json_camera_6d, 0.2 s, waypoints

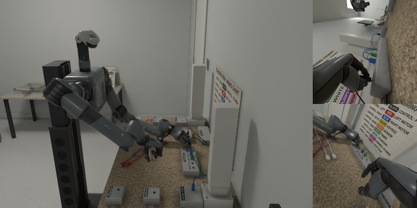R -18 266 1226, -1 92 39, 87 -19 46, 15, tips 17 25 124, 25 68 125, 6 43 75, -13 40 66. L 199 249 1525, 78 62 -8, -9 23 97, 0, tips 10 -38 122, 24 -55 125, 6 -45 64, -14 -43 56. Base. Camera 808, 0 -94 -34
{"right": {"position": [-0.018, 0.266, 1.226], "rotation": [-0.494, -0.347, 0.797, 0.870, -0.187, 0.457], "gripper": 0.015, "thumb": [0.017, 0.025, 0.124], "index": [0.025, 0.068, 0.125], "middle": [0.006, 0.043, 0.075], "ring": [-0.013, 0.040, 0.066]}, "left": {"position": [0.199, 0.249, 1.525], "rotation": [-0.622, 0.746, -0.239, -0.093, 0.233, 0.968], "gripper": 0.000, "thumb": [0.010, -0.038, 0.122], "index": [0.024, -0.055, 0.125], "middle": [0.006, -0.045, 0.064], "ring": [-0.014, -0.043, 0.056]}, "base": [0.000, 0.000, 0.000]}

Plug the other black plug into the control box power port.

{"right": {"position": [-0.017, 0.266, 1.226], "rotation": [-0.493, -0.347, 0.797, 0.870, -0.185, 0.458], "gripper": 0.014, "thumb": [0.017, 0.025, 0.124], "index": [0.025, 0.069, 0.126], "middle": [0.006, 0.044, 0.074], "ring": [-0.013, 0.040, 0.066]}, "left": {"position": [0.202, 0.257, 1.533], "rotation": [-0.623, 0.745, -0.238, -0.100, 0.226, 0.969], "gripper": 0.000, "thumb": [0.022, -0.066, 0.109], "index": [0.021, -0.023, 0.106], "middle": [0.006, -0.045, 0.064], "ring": [-0.013, -0.043, 0.056]}, "base": [0.000, 0.000, 0.000]}
